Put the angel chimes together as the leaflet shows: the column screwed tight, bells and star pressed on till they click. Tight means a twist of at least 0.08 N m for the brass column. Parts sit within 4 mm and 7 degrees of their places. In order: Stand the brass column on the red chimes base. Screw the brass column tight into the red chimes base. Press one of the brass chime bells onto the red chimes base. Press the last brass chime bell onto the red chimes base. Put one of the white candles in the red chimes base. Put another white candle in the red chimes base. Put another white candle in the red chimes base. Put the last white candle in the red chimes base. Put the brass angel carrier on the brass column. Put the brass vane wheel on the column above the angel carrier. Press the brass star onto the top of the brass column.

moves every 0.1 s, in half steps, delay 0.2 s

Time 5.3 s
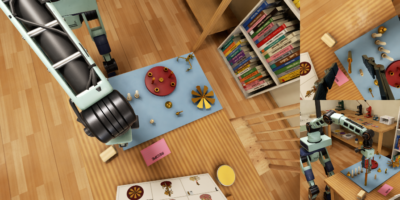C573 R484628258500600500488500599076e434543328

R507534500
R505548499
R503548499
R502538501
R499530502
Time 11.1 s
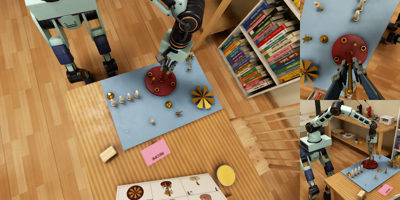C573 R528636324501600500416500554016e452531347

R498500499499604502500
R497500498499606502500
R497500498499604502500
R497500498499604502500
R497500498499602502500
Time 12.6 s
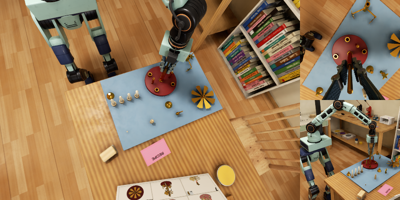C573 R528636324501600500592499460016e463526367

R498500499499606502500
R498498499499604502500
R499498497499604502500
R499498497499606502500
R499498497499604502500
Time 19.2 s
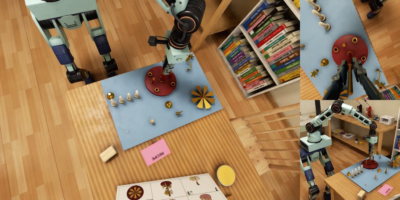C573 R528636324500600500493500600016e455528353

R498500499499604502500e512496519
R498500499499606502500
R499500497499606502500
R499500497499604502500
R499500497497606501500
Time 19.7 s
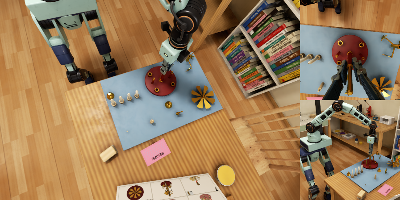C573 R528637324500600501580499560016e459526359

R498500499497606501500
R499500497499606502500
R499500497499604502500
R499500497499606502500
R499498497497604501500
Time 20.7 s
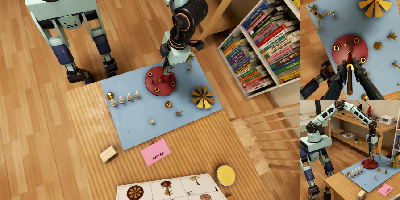C573 R528637324501600501519501402016e468527373

R499498497497602501500
R499498497497570501500
R499498497497526501500
hold
hold
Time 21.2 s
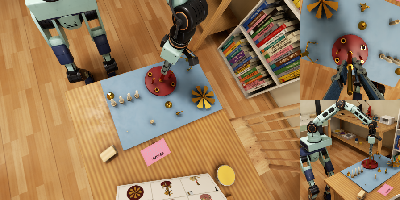C573 R528637324500600500442501418016e472529380

R499498497500498500514
R499498497500498500508
hold
hold
R500500500499482502500
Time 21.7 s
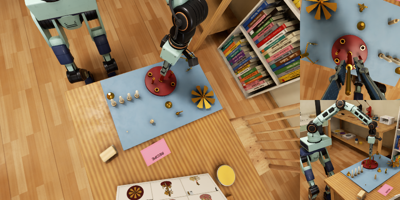C573 R528637324501600501442501418025e472529379

R500500500499442502500
R500500500500410500500
R499502502501396498500
R499502502502396501500
R500500500502396501500
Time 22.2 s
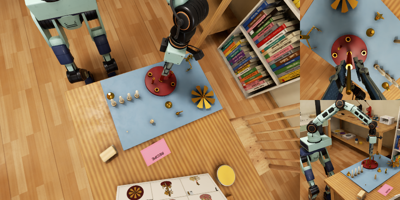C573 R528637324500600500488500401025e470528377

R500500500500394500500
R500500500501396498500
R500500500502396501500
R500500500500396500500
R500502500501394498500
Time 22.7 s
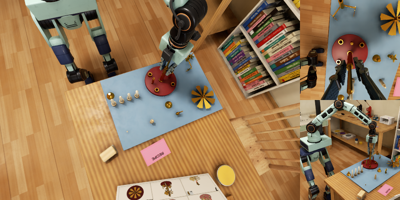C573 R528637324500600500577500436025e466526370

R500500500502396501500
R500500500502396501500
R501500503500396500500
R499500502501396498500
R500500500503396499500
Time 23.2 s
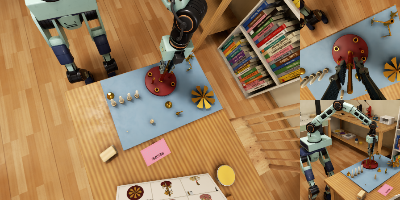C573 R528637324500600500595500532025e462526364

R498502499502396501500
R500502500500396500500
R502500501500394500500
R500500500500396500500
R500500500501396498500
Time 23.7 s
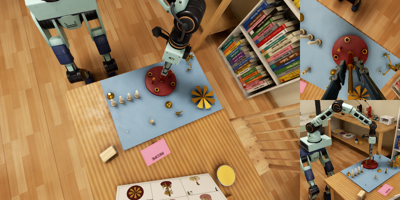C573 R528637324500600500524500597025e457527357

R499500502501394498500
R500500500500396500500
R500502500500396500500
R500500500500394500500
R499500502502396501500
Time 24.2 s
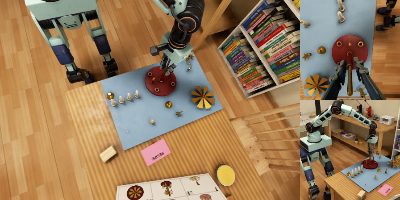C573 R528637324500600500431501572025e453529350

R502500501502412501500
R501500498501454498500
hold
hold
hold
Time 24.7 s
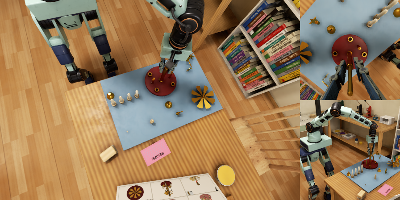C573 R528637324500600500400500510025e451532344

R499502502500500500475
hold
R500500500
hold
hold
hold
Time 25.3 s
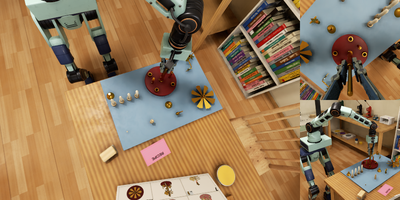C573 R528637324501600500400501510017e450532344

R498498499499518502500
R498498499499558502500
R498500499499592502500e510492515
R498500499499604502500
R498498499499606502500
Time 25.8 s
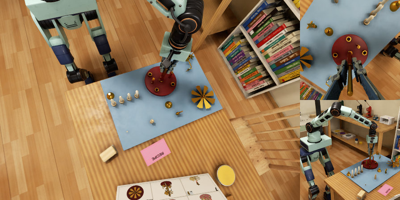C573 R528637324501600500405501530016e451531346

R498498499499606502500
R498498499499606502500
R498498499501606503500
R498498499501604503500
R498498499499606502500
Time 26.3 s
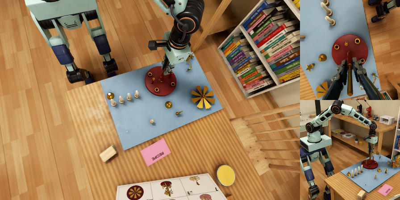C573 R528637324501600500474500597016e454528352

R498498499499604502500
R498498499499604502500
R498498499499604502500
R498498499499606502500
R498498499499606502500
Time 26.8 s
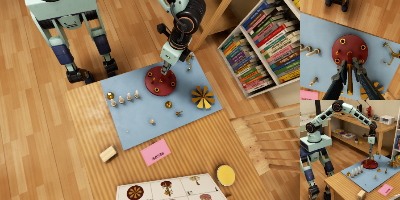C573 R528637324500600501566499575016e459527359

R498498499497606501500
R498498499497602501500
R498498499499606502500
R498498499499606502500
R498498499499606502500
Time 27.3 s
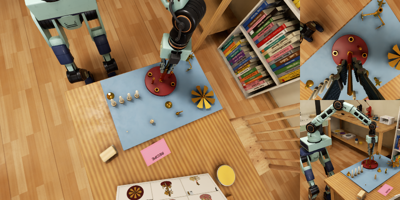C573 R528637324501600500599499483016e463526366

R499498497499604502500
R499498497499604502500
R499498497499604502500
R499498497499606502500
R499496497497606501500
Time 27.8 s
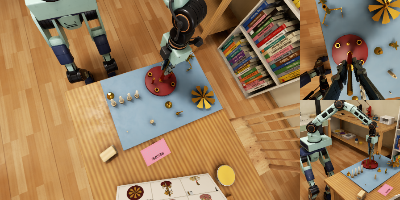C573 R528637324501600501539500408016e468527373

R499496497497602501500
R499496497497588501500
R499496497497546501500
hold
hold
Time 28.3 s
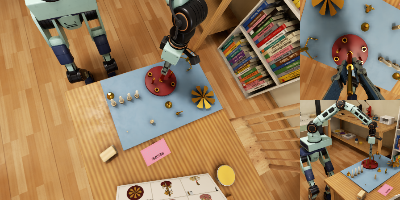C573 R528637324500600501447501415016e472529380

R500496496500500500515
R500496496500500500508
hold
hold
R501502503497496501500
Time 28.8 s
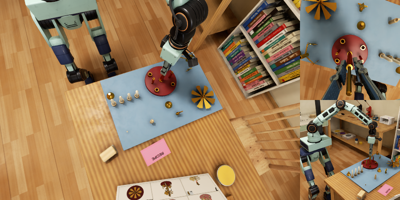C573 R528637324500600501441501419025e472529380

R499502502499462502500
R499500502500420500500
R501500498501402498500
R500500500500398500500
R500500500502396501500
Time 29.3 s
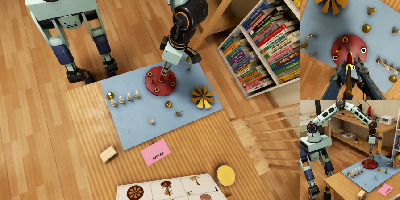C573 R528637324500600500469500405025e471528378

R500500500502394501500
R500500500500394500500
R499500502500396500500
R500500500500396500500
R500502500502394501500
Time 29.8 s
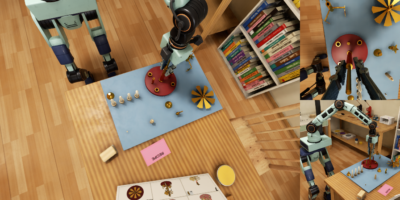C573 R528637324500600500563500422025e467527371

R500502500502394501500
R500500500503398499500
R500500500503396499500
R500500500500394500500
R500502500500394500500
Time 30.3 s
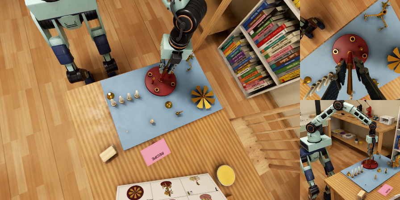C573 R528637324500600500599500511025e462526364

R499500502501398498500
R500500500501396498500
R500500500500394500500
R499502502502396501500
R500500500502394501500
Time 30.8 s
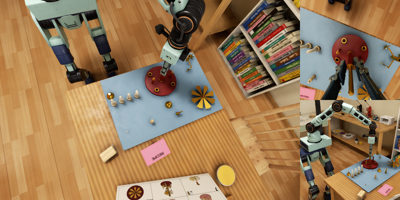C573 R528637324501600500544500590025e458527357

R500500500500396500500
R500500500501396498500
R500500500501396498500
R500500500500396500500
R501502503500396500500e484516472
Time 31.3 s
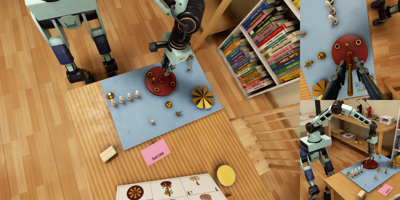C573 R528637324500600500447500585025e454529350

R502500501501400498500
R498500499501432498500
R500500500500472500500
hold
R500500500
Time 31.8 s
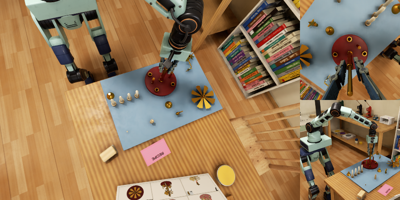C573 R528637324500600500401500513025e450533344

R498500499500502500475
R500500500
R500500500500500500500
hold
hold
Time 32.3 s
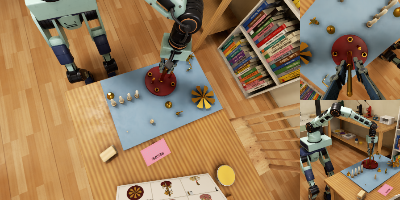C573 R528637324500600500401500511018e450533344

hold
R499500502500504500500
R499500502500536500500
R500500500500578500500
R500500500499598502500
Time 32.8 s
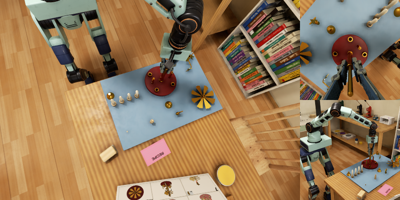C573 R528637324500600500401500512016e450533344

R500500500499604502500
R500500500499604502500
R498500499500606500500
R498500499499606502500
R500500500499606502500
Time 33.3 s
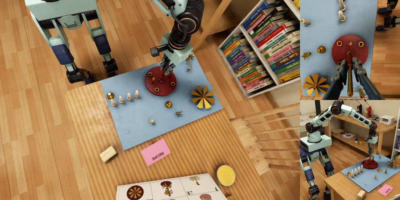C573 R528637324500600500446500584016e454529350

R500500500499604502500
R498500499500604500500
R499500497500606500500
R499500497499602502500
R499500497499606502500
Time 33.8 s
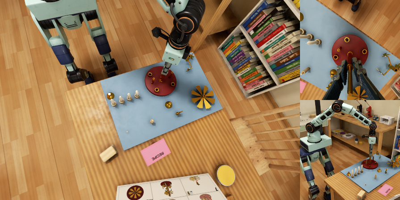C573 R528637324501600500543500590016e458527357

R499498497499606502500
R499498497499604502500
R499498497497604501500
R499498497497604501500
R499498497499606502500
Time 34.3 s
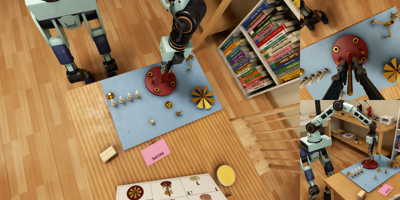C573 R528637324500600501599499513016e462526364

R499498497499604502500
R498498496497604501500
R498498496497604501500
R498498496499604502500
R498498496499606502500e514506520
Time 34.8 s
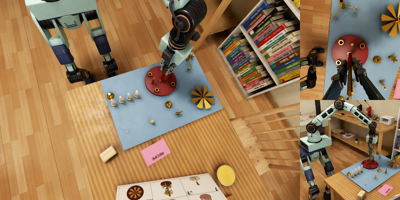C573 R528637324501600501564500424016e466527371

R499498497499604502500
R498498496499604502500
R498498496497602501500
R499498497497570501500
R499498497499528502500
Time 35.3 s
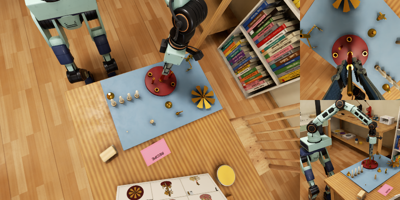C573 R528638324501600501471501404016e471528377

hold
hold
R498498496498500499515
R498498496498500499508
R498498499499498502500
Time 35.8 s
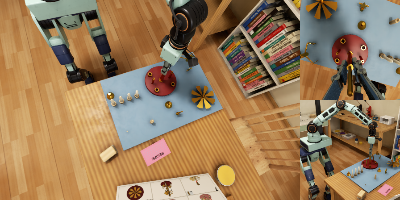C573 R528638324500600501442501418016e472529379

hold
R502500501500482500500
R500500500500442500500
R500500500500410500500
R500502500500398500500
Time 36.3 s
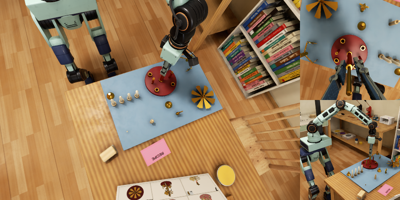C573 R528637324500600500447500415025e472529379

R499502502502394501500
R499500502502394501500
R500500500500396500500
R500500500500396500500
R500500500502396501500
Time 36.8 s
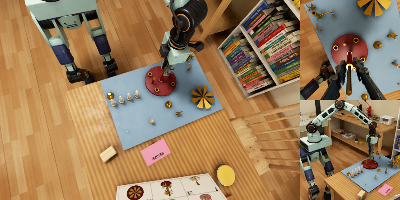C573 R528637324500600500537500407025e468527373

R500500500502396501500
R500500500503394499500
R500500500501396498500
R500500500500394500500
R499502502502396501500
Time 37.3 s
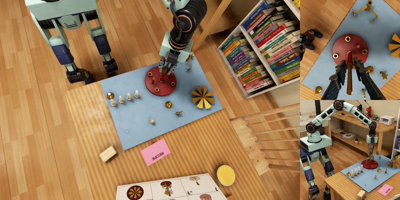C573 R528637324500600500598500481025e463526366

R500502500502394501500
R500500500501394498500
R501500503501396498500
R500500500500394500500
R500502500500394500500
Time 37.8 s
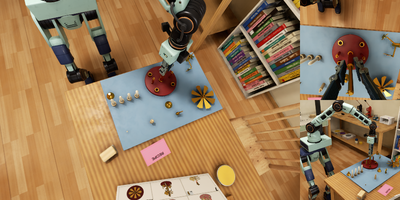C573 R528637324500600500568500573025e459527359

R500500500500396500500
R500500500502394501500
R500500500502396501500
R500502500501394498500
R499500502501394498500
